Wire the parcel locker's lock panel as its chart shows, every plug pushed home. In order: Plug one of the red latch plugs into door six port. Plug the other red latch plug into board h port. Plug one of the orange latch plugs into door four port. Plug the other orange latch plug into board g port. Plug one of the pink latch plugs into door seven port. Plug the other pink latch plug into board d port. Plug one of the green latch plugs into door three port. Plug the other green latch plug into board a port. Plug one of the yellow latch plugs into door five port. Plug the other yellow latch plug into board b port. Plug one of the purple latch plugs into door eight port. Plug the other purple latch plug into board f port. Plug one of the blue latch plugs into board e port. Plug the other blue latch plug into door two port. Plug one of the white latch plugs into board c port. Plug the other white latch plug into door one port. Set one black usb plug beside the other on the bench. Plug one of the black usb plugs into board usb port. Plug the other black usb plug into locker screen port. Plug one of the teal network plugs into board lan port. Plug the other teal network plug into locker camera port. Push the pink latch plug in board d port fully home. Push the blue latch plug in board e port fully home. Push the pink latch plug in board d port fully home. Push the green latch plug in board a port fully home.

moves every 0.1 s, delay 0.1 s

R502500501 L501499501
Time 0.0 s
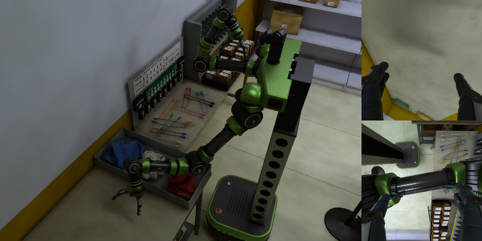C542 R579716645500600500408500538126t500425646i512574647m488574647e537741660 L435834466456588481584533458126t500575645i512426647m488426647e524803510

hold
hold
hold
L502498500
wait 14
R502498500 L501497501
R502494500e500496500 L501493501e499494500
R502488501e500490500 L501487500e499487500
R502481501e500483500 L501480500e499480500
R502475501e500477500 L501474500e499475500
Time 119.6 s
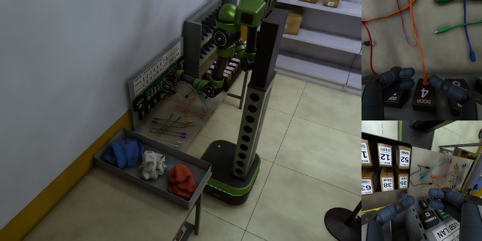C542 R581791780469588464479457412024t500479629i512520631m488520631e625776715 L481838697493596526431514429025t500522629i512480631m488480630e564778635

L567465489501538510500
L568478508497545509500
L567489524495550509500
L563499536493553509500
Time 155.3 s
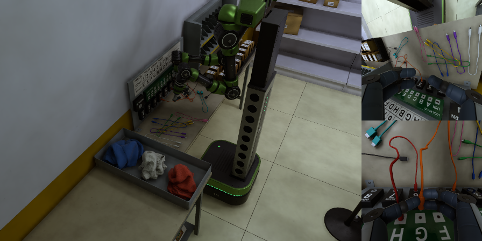C542 R493822731490599498464495407004t500489627i512510629m488509631e578769726 L504791638513588546437543435022t500520629i512481630m488481631e583776637

hold
hold
R501499500500500501500
hold
hold
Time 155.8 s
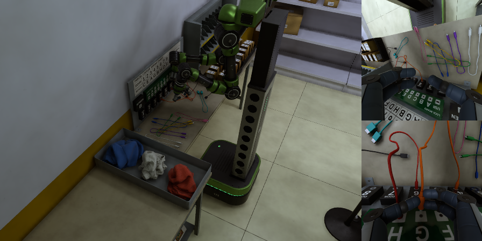C542 R492823732490599498464495407004t500489627i512510629m488509631e577769727 L505791638513588546437543435022t500520629i512481630m488481631e583776637

hold
R499499501
R497498502
R495498503
R495498503
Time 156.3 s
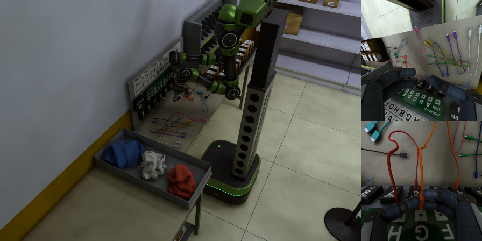C542 R491823732490599498465495407004t500489627i512510629m488509631e577768727 L505791638513588546437543435022t500520629i512481630m488481631e583776637

R495499503
R495499503
R495499504
R494499504
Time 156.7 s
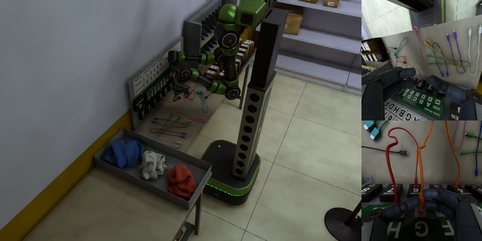C542 R489823733490599498464495407004t500489627i512510629m488509631e575767727 L504791638513588546437543435022t500520629i512481630m488481631e583776637

R494499504
R493499505500500500500
R491499505
R490499506
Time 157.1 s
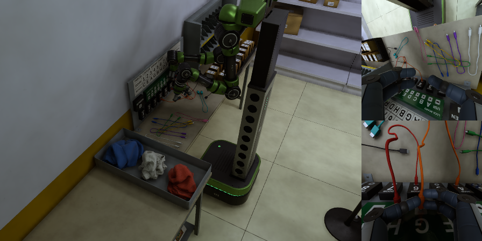C542 R488823734490600498465495407003t500490626i512511630m488509631e573766727 L505791638513588546437543435022t500520629i512481630m488481631e582776637

R491499506
R492500505
hold
R496499502
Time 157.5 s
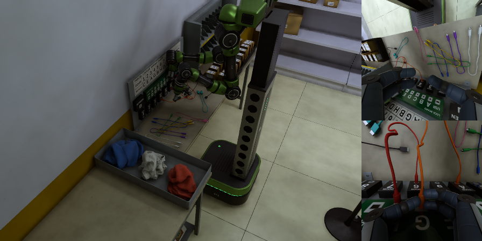C542 R487823735490600498465495407003t500490626i512511630m488509631e571766727 L505791638513588546437543435022t500520629i512481630m488481631e582776637

R500499500
R504499498
R503499499
hold
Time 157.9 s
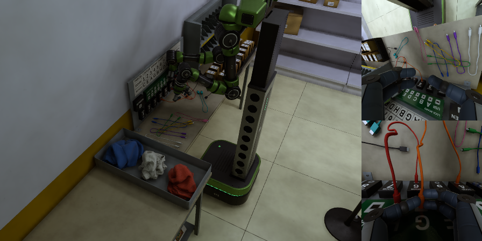C542 R487823735490599498464495407003t500490626i512511630m488509631e573766727 L504791639513588546437543435022t500520629i512481630m488481631e582776637

R501499500
hold
Rt500505498i500494497m500493496
hold
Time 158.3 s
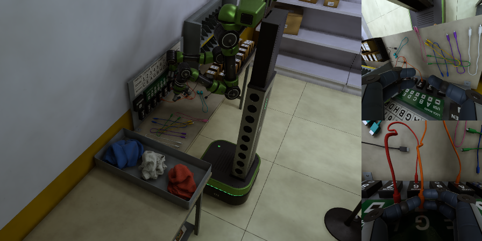C542 R487823735490599498464495407003t500490626i512511630m488509631e572766727 L505791638513588546437543435022t500520629i512481630m488481631e583776637

hold
R501500500t500503499i500497498m500497498
Rt500500499i500500499m500499500
Rt500499500i500502500m500502500
Rt500497500i500503500m500503500
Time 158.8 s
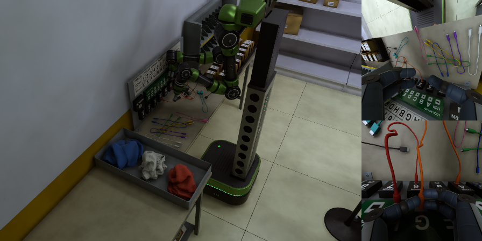C542 R487822735490599498464495407004t500489626i512511630m488509631e572766727 L505791638513588546437543435022t500520629i512481630m488481631e583776637

Rt500496500i500504500m500504500
Rt500492501i500507500m500509500
Rt500491502
Rt500495502
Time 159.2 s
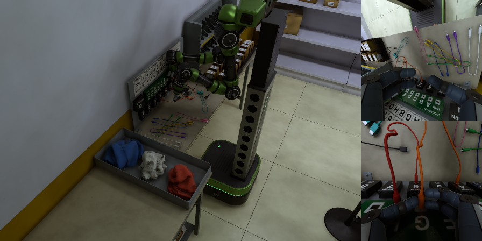C542 R487823735490599498464495407018t500482627i512517630m488517631e572766727 L504791638513588546437543435022t500520629i512481630m488481631e583776637

Rt500498502
hold
R504494499
R509486497
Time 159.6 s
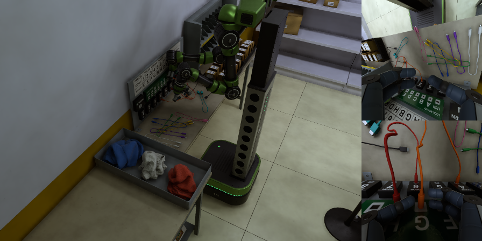C542 R487822735490599498464495407022t500480629i512519630m488519631e573766727 L505791638513588546437543435022t500520629i512481630m488481631e583776637

R518480490500499502500
R530481480499498505500
R541489467498496508500t500501500i500499500m500498499
R547498453496494510500t500505498i500496499m500495498
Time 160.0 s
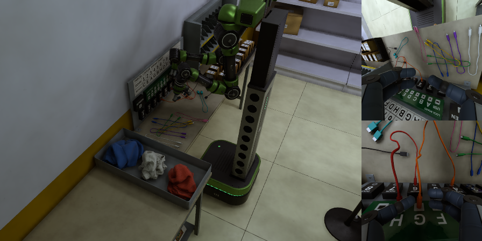C542 R496817727484599497468492406021t500480629i512519630m488519631e582771726 L504791638513588546437543435022t500520629i512481630m488481631e583776637

R548505442495493510500t500501499i500499499m500498499
R547509436494492509500t500506497i500495498m500495498
R545512434493492508500t500501500i500499500m500499500
R545513433492493507500t500504499i500497499m500497499
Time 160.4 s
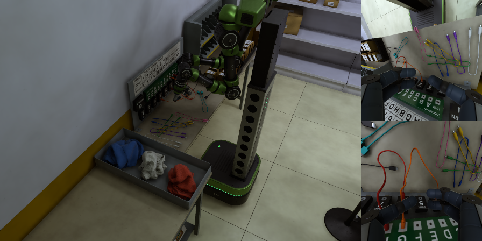C542 R509819709475596490476484404013t500485627i512515629m488515629e600776725 L505791638513588546437543435022t500520629i512481630m488481631e582776637

R544514433492493505500t500497502i500502501m500501501
R544516433492493503500t500498502i500501501
R543522435493494501500
R540531438495495498500m500501501
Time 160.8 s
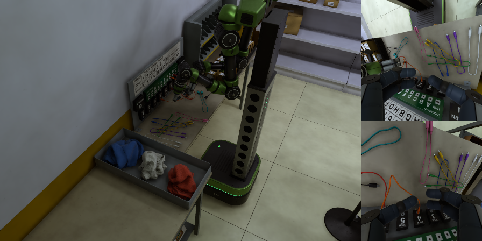C542 R523825687471594481484476404016t500483629i512516630m488515630e609777726 L505791638513588545437543435022t500520629i512481630m488481631e582776637

R533544448499497493500
R523559462504501488500
R513566476509504484500
R505564487513506482500
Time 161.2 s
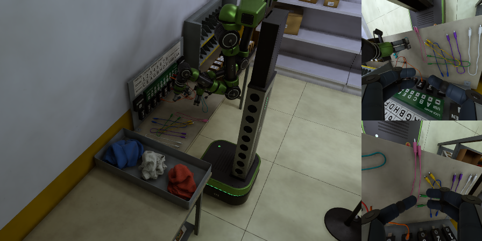C542 R532845672484598486481483403016t500483629i512516630m488516631e605776720 L505791638513588545437543435022t500520629i512481630m488481631e582776637

R501554494512505484500
R501542499510504488500
R502528501506502493500
R502515501503501496500
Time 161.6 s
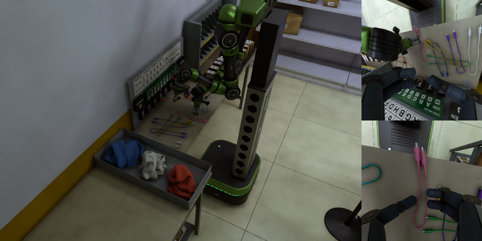C542 R533858671497600497475496403016t500483629i512516630m488516631e592772709 L504791638513588546437543435022t500520629i512481630m488481631e582776637

R502506501
hold
hold
hold
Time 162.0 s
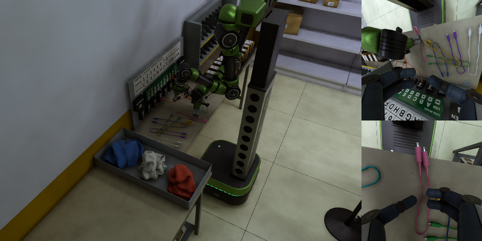C542 R533859671498600497475497403016t500483629i512516630m488516631e591771708 L505791638513588546437543435022t500520629i512481630m488481631e582776637

R501508500
R501517501
R501522501
R501522501
R501520501
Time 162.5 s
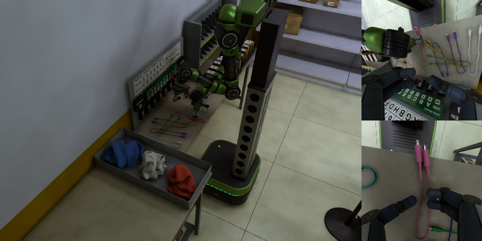C542 R533866672498600497475497403016t500483629i512516630m488516631e588769706 L504791638513588546437543435022t500520629i512481630m488481631e582776637

R501516501
R501511501
R502507501
Rt500504501i500497501m500496500
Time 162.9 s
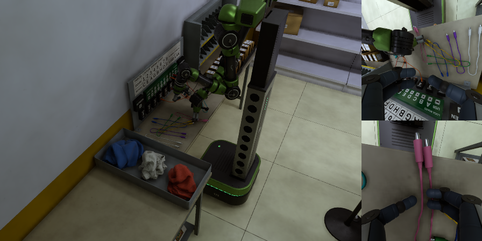C542 R533869672498600497475497403016t500483629i512516630m488516630e586768704 L505791638513588546437543435022t500520629i512481630m488481631e582776637

Rt500504501i500496501
Rm500496500
Rt500504501i500501501m500495500
Rt500504501m500495500
